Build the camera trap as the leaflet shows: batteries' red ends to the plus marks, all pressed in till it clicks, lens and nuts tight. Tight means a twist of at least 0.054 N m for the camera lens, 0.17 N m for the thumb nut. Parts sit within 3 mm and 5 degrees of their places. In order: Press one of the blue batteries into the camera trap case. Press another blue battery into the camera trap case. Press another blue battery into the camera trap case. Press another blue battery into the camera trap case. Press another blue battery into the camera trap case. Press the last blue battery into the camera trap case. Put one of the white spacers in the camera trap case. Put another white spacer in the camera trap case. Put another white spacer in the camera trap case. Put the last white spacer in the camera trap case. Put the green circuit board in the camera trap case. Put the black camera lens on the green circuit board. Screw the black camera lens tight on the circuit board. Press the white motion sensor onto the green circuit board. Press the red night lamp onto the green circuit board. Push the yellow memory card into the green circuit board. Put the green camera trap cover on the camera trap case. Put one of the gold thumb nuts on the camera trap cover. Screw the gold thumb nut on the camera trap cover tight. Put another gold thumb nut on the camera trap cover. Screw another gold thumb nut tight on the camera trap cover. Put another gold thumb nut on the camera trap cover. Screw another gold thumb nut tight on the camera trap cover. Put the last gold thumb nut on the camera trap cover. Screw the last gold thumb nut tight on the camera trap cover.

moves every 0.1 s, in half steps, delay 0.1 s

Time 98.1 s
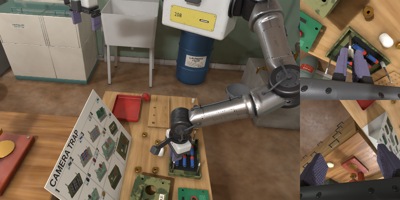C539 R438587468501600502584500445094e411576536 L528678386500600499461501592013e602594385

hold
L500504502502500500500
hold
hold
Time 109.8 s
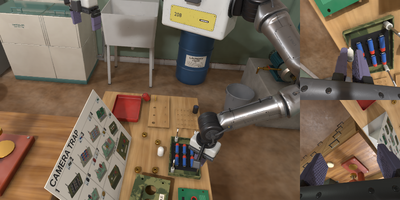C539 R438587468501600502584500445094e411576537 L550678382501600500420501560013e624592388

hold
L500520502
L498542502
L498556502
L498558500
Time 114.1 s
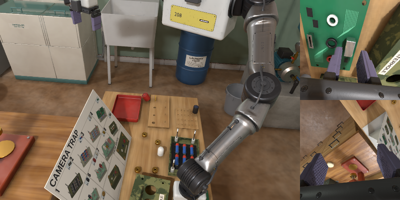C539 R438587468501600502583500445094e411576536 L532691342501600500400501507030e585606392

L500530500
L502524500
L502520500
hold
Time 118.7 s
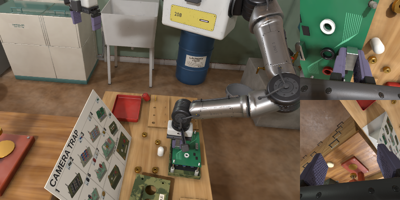C539 R438587468501600502584500445094e411576537 L531687404501600500401501512017e606603390

L500536498
L500528498
L500520500
L500514502
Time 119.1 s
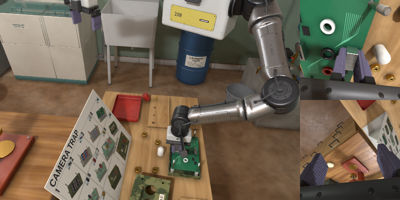C539 R438587468501600502584500445094e411576537 L531693404501600500401501511017e605606391

hold
L500502500
hold
hold
L500500498498500500514
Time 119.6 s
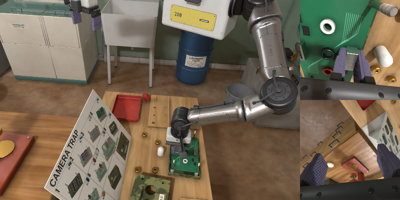C539 R438587468501600502584500445094e411576537 L531694404501600501401501511017e604607392

L500500500498500500507
hold
hold
L498500500
hold
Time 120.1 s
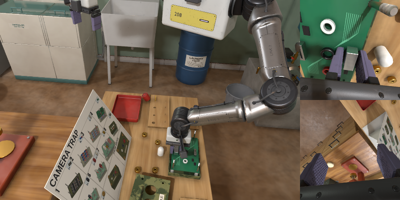C539 R438587468501600502584500445094e411576537 L531694404501600500401501511024e604607392

hold
hold
L502470500
L503440504500498500517
L509426511500486500500
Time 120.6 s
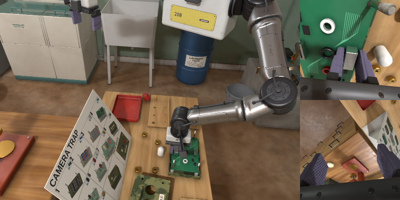C539 R438587468501600502584500445094e411576537 L531690404501600500401501511024e606604390

L517434526500470500500
L529454558502442500500
L542478588502418500500
L548494606500402500500
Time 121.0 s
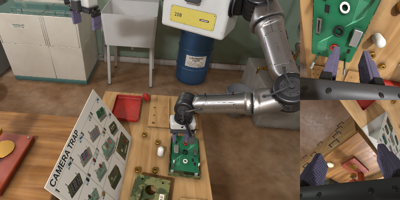C539 R438587468501600502584500445094e411576537 L535678411500600501402501482041e613604391

L545500610500396500500e536552537
L545504608500396500500
L548506604500396500500
L548502606500394498500
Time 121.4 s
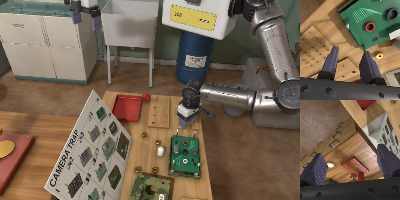C539 R438587468501600502584500445094e411576537 L546678431500600500438500422041e621616400

L546498604502394500500
L544498606500396500500
L548500606500396500500
L544498606500398500500e535562591
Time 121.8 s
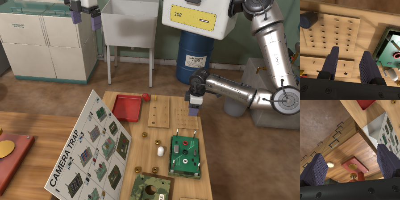C539 R438587468501600502584500445094e411576537 L558678452500600500507500400041e629630416

L539498593500406500500e534550589
L527506564500434500500
L516518534500464498500
L507516511500486500500
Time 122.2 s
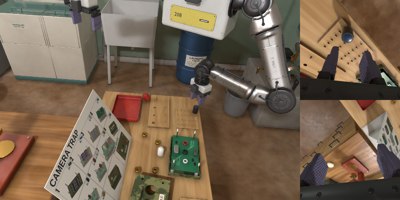C539 R438587468501600502584500445094e411576536 L567678468500600500557500418041e634637428

hold
hold
hold
L500528502
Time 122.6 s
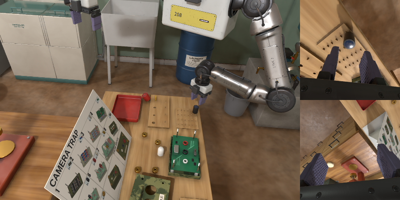C539 R438587468501600502584500445094e411576537 L568680470499600500562500422041e636637430

L500552504
L502558504
L500546502
L500536500
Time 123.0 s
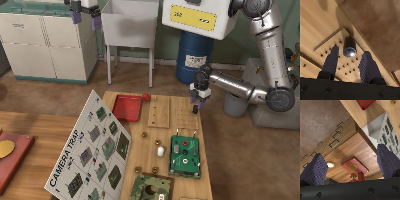C539 R438587468501600502584500445094e411576537 L568689470500600500562500422041e637638432

L500528500
L500516500
hold
hold
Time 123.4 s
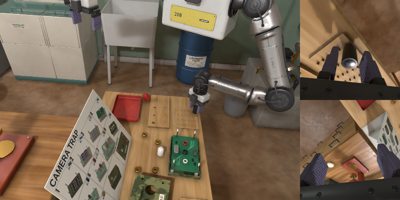C539 R438587468501600502584500445094e411576536 L568694470500600500562500422041e637638433

L500498500500500500479
L500500500
hold
L500502500
hold
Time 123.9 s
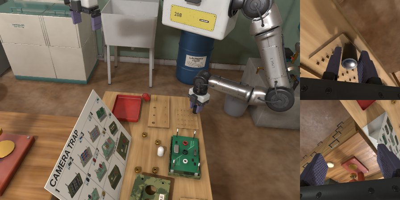C539 R438587468501600502584500445094e411576536 L568694470500600500562500422028e637638433

hold
hold
L500500500500500500493
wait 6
L500474502e495498491
L498446500
L495424489500494500500
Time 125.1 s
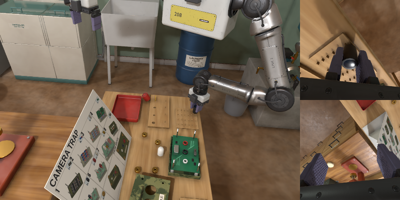C539 R438587468501600502584500445094e411576536 L568691470499600500562500422027e636638432

L493420477500486500500
L489428460500468500500
L485444442500450498500
L478466419500428498500e503492488
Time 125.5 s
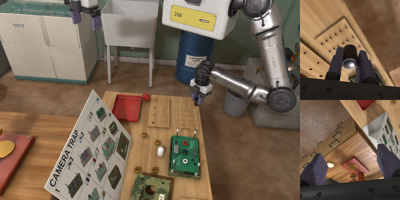C539 R438587468501600502584500445094e411576536 L566676465499600500573501432027e636637430

L470482398500412500500e503492488
L465494387500404500500e501496494
L465498385500404500500e492504501
L465500387498404500500e484508502
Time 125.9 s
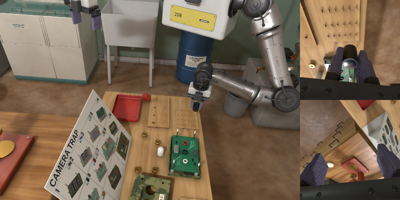C539 R438587468501600502584500445094e411576536 L561672446500600501599500487027e636636428

L465500385498402500500
L465500385498404500500
L467504385498404500500
L469508388498406500500
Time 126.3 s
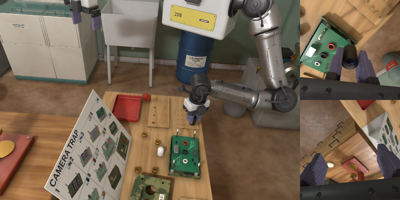C539 R438587468501600502584500445094e411576536 L553672425500600501585500553027e629639429

L472514396498412500500e452516500
L478530419498430500500
L484546448498454500500
L490550479498476500500
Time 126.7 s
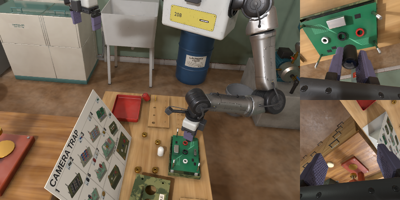C539 R438587468501600502584500445094e411576536 L547676407500600501543499590027e621643430

L495542493
L496528502
L498518502
L500510502
